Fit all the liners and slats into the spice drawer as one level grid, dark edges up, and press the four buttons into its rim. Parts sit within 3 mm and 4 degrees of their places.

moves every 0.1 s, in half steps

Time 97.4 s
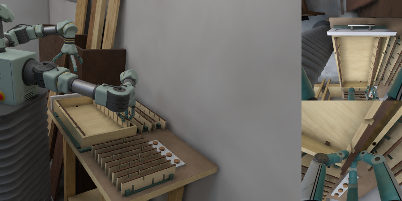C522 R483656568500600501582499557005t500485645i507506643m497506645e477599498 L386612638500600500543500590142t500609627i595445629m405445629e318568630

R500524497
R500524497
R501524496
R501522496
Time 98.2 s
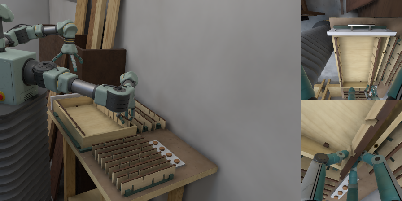C522 R483658568500600501582500557005t500485645i507506643m497506644e477600498 L386611638500600500543500590142t500609627i595445629m405445629e318568630

R501520496
hold
hold
hold
hold
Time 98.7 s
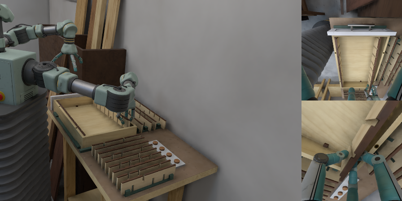C522 R483659568500600501582500557005t500485645i507506643m498506644e477600498 L386611638500600500543500590142t500609627i595445629m405445629e318568630

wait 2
R501514496
R501512496
R501510496
R501506496
R501504496
R500502494
R499500496
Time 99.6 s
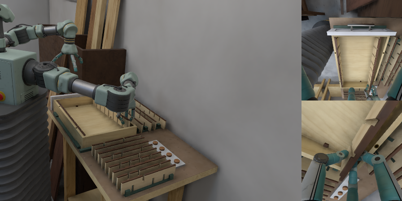C522 R483659568500600500582500557005t500484645i507506643m498506644e477599498 L386612638500600500543500590142t500609627i595445629m405445629e318568630

hold
hold
hold
R497496497500500500500
hold
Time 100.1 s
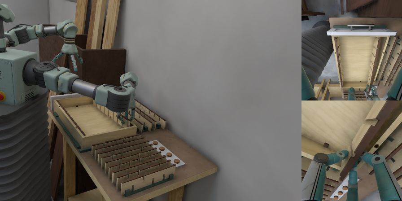C522 R483659568500600500582500557005t500484645i507506643m498506645e477599498 L386611638500600500543500590142t500609627i595445629m405445629e318568630

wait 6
Rt500517491i483488487m519486484
Rt500505498i495496497m506495496
Rt500499500i501500500m499500500
Rt500498500i502501500m498501500
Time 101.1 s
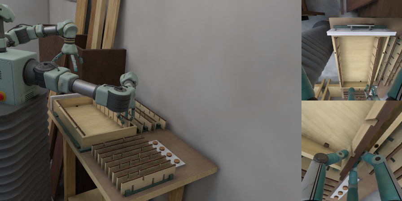C522 R483659568500600500582500557008t500483646i508507644m497507645e477599498 L386611638500600500543500590142t500609627i595445629m405445629e318568630

Rt500497500i502501500m497501500
Rt500496500i503501500m496501500
Rt500492500i509503501m485505500
Rt500495500i512504502m482505500
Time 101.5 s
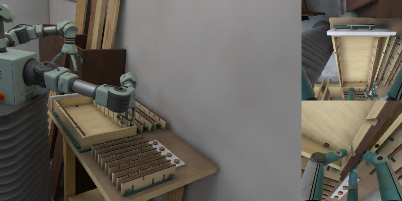C522 R483659568500600500582500557017t500478646i512509644m491509645e477599498 L386611638500600500543500590142t500609627i595445629m405445629e318568630

Rt500498501i509503503m486504501
Rm494501501
Ri501500501m500500501
hold
Rm501499500
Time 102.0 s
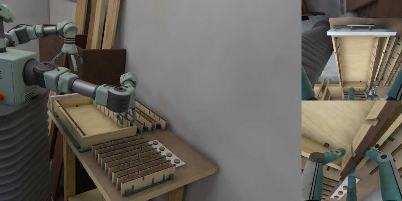C522 R483659568500600500582500557032t500476647i521512647m479512646e477599498 L386611638500600500543500590142t500609627i595445629m405445629e318568630

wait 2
R499490499e503510506
R501482499
R501466499
R499448501
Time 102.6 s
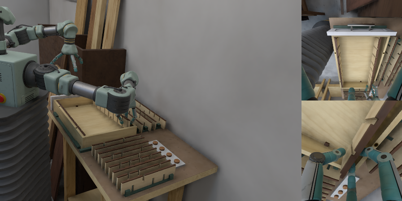C522 R483657568500600500582500557032t500476647i521512647m479512646e477600498 L386612638500600500543500590142t500609627i595445629m405445629e318569629

R492438509
R483442517499500499500
R472460534
R462482552497500497500
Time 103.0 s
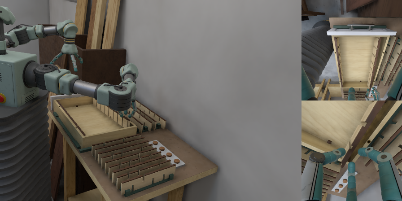C522 R481648571500600500582500557032t500476647i521512647m479512646e478598501 L386611638500600500543500590142t500609627i595445629m405445629e318569629

R455498562496500499500
R451502564
R451502561496500499500
R449502560497500497500
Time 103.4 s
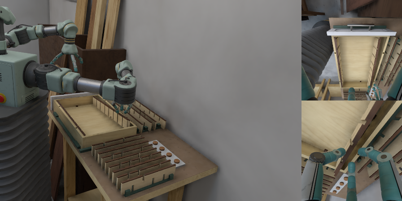C522 R474648582501600498582500557032t500476647i521512647m479512646e482595513 L386612639500600500543500590142t500609627i595445629m405445629e318569629

R449504560497500497500
R449504560497500497500
R449504560
R452504560497500497500e500480585
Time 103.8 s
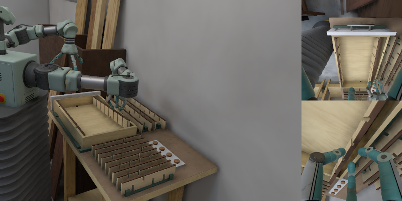C522 R466649592503600495582500557032t500476647i521512647m479512646e483593527 L386611638500600500543500590142t500609627i595445629m405445629e318569629

R451502561
R452500562497498497500
R453500555
R459500547497500500500
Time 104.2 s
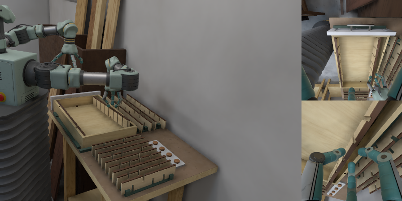C522 R458650603504600494582500557032t500476647i521512647m479512646e483590542 L386611638500600500543500590142t500609627i595445629m405445629e318568629

R468500535e490490555
R476500527499500499500
R484500516
hold
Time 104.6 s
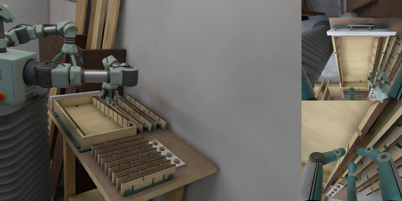C522 R454651609505600492582500557032t500476647i521512647m479512646e481589549 L386611638500600500543500590142t500609627i595445629m405445629e318568630

R497498500
hold
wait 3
Rt500507500i507504500m493504500
hold
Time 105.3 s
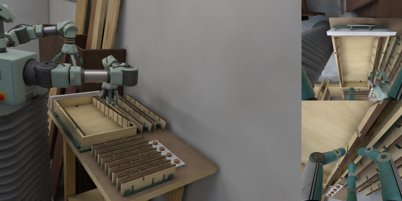C522 R454651609505600493582500557033t500477647i522512647m478513646e481589550 L386611638500600500543500590142t500609627i595445629m405445629e318568630

hold
hold
hold
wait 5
R497500497
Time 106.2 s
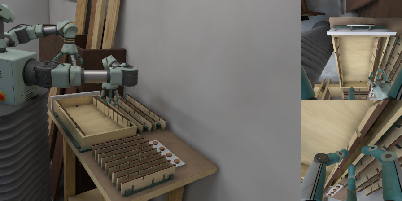C522 R454651609505600493582500557038t500483647i528516647m472516646e481589550 L386611638500600500543500590142t500609627i595445629m405445629e318568630

R496502499501500501500
R494504497
R493506499
R494506497
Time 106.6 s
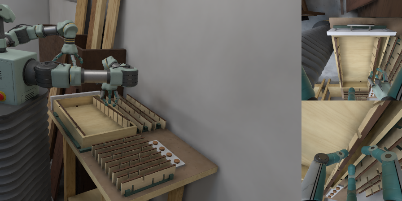C522 R453652609504600493582501557038t500483647i528516647m472516646e481589549 L386611638500600500543500590142t500609627i595445629m405445629e318568630

R496508499
R497508497
R497510497
R497508497
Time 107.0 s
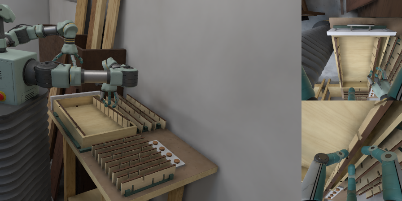C522 R453654609504600493582501557038t500483647i528516647m472516646e481590550 L386611638500600500543500590142t500609627i595445629m405445629e318568630

R497508497
R496508499
R496510496
R496508496
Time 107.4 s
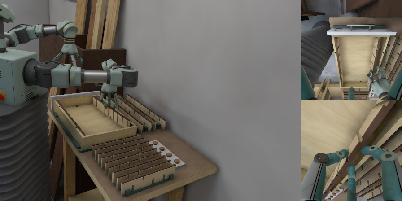C522 R453656609504600493582501557038t500483647i528516647m472516646e481590550 L386611638500600500543500590142t500609627i595445629m405445629e318568630

R494504494
R494500494
hold
R496498496
hold
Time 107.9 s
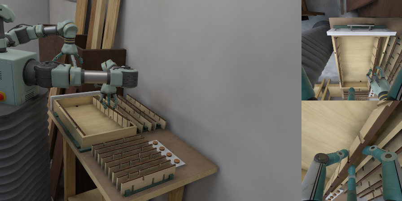C522 R453657608504600493582500557039t500483647i528516647m472517647e482591549 L386611638500600500543500590142t500609627i595445629m405445629e318568630

hold
Rm501499500
Ri500498499m501498500
Rt500518494
Rt500522488
Rt500522488i499498500m500497501
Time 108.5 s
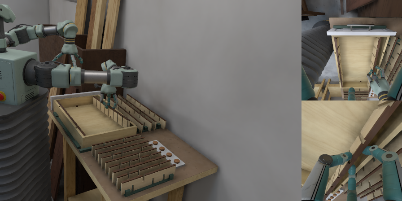C522 R452657608504600493582501557032t500493644i528517646m473517647e482591549 L386611638500600500543500590142t500609627i595445629m405445629e318568630

Rt500522483i499497500
Rt500522482i499495500m499495500
Rt500523480i499493500m500493498
Rt500523479i498490500m499490497
hold
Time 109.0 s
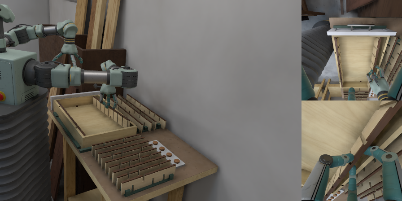C522 R452657607504600493582501557031t500497640i528519648m472519646e481591549 L386611638500600500543500590142t500609627i595445629m405445629e318568630

hold
hold
Rt500512491i500498499m500498500
Rt500500501i500499500m500500501
Rt500499500i501500500m499500500
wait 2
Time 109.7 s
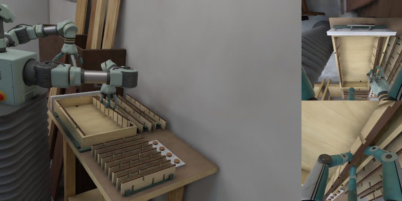C522 R452657608504600493582501557035t500493642i528519648m471519646e482591549 L386611638500600500543500590142t500609627i595445629m405445629e318568630

Ri499500500m501500500
Rt500504498i498499500m503499500
Ri496498500m504498500
Rt500505497i495497500m505497500
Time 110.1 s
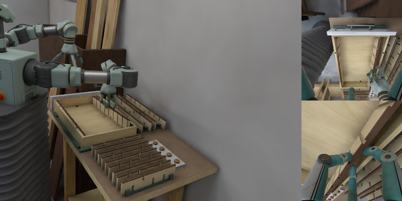C522 R452657608504600493582501557032t500493642i526519648m474519646e482591549 L386611638500600500543500590142t500609627i595445629m405445629e318568630

R499496501m505497500
R501496504t500506497i496497500m504497500
R506496506t500506497m504497500
R508498506t500507496i497497500m503496500
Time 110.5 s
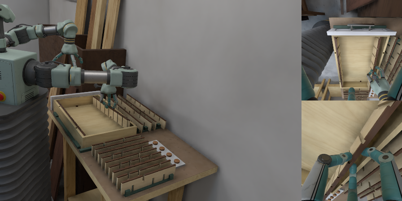C522 R452657608504600493582501557027t500492643i523517648m478517647e482591550 L386611638500600500543500590142t500609627i595445629m405445629e318568630

R510500507t500508495m503497499
R511502508t500509494m502497499
hold
R510500507t500512492
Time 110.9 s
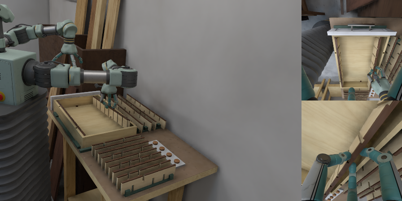C522 R453657608504600492582501557025t500490643i521515648m479515646e481591550 L386611638500600500543500590142t500609627i595445629m405445629e318568630

Rt500513492i501500499
Rt500514492i501501500m500499500
R508500506t500515491
Rt500516490m499500499
Rt500517490
Rt500499501i495494499m499498500
Rt500494503i494494499m497499501
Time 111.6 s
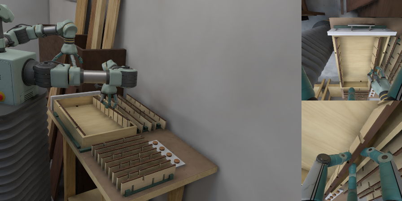C522 R453657608504600492582501557025t500490643i522515648m479515646e481591550 L386611638500600500543500590142t500609627i595445629m405445629e318568629

Rt500493504i494494499
Rt500496501i495496499
Rt500499500i495497499
Ri495497500
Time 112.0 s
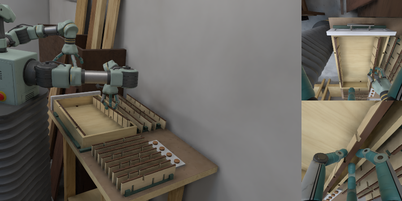C522 R455658609504600493582501557027t500481647i515509646m476514647e482591550 L387612639500600500543500590142t500609627i595445629m405445629e318568630

Rt500501500
Ri496497500
Rt500501499i499499499m501499499
Rt500511495i487492492m513492494
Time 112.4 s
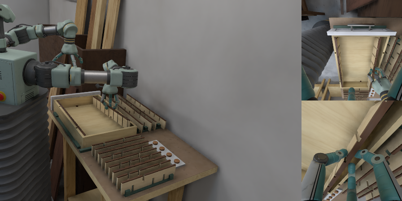C522 R455657609504600493582500557024t500481647i511507647m476514646e481591550 L386611638500600500543500590142t500609627i595445629m405445629e318568630

Rt500521489i477486483m525485487
Rt500526485i472483477m530483481
Rt500525485i481483482m519489488
R499494499t500527484i483482484m517489488
R497492500
R497490500i483481484
R497488500i483480483
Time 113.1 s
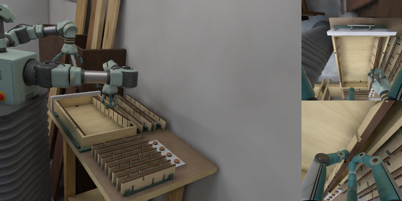C522 R454658609504600493582501557006t500485646i502506643m491507641e481591550 L386611638500600500543500590142t500609627i595445629m405445629e318568630

R497486500
R496484499
R496482499i484479483
R496480499
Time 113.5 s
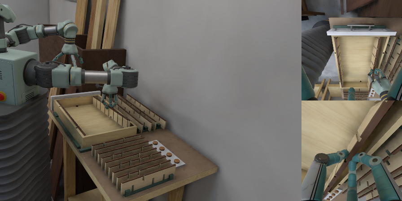C522 R454657609504600493582501557006t500484646i502506643m492507641e481591550 L387612639500600500543500590142t500609627i595445629m405445629e318568630

R497478497
R497476497
Rt499527483i484478482
R496482499
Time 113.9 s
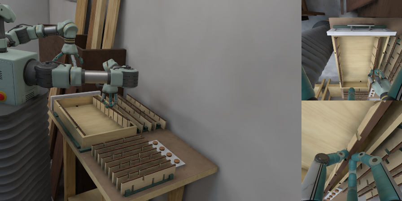C522 R455656609504600493582500557005t500484646i504506644m493506640e482590549 L387611638500600500543500590142t500609627i595445629m405445629e317568630

hold
R496486499t499527482i484477481m515489488
Rt499528482
hold
Rt499528482
Rt499528482i485476482
Rt499528482
R497496497t499528482
Rt498528482i486476482
Rt498527482
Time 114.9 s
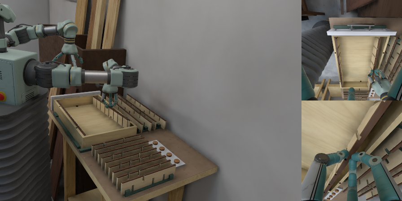C522 R455656609504600493582500557005t500484646i504506644m494506640e482590549 L387611638500600500543500590142t500609627i595445629m405445629e317568630

Rt498527482
R499496499500500500500t498528482
Rt498527482i487475482
Rt498527483i487475483
Rt498527482i488475483
Rt498527482
Rt498527482
Rt498528482
Rt498528482i489475484
Rt498528482
Rt499516491i491488491m508494494
Rt500502499i499498499m501499499
Rt500499500i501501500m499501500
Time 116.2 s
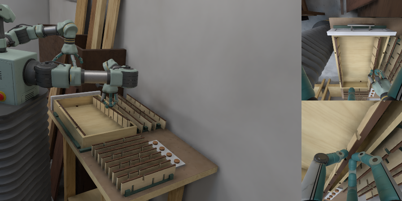C522 R455656609504600493582500557007t500482646i505506645m493506640e482591549 L386611638500600500543500590142t500609627i595445629m405445629e318568630

Rt500498500i502501500m498501500
R497498497t500497500i503501500m497502501
Rt500493499i510504500m492504502
R497498497t500493500i516506501m491504504
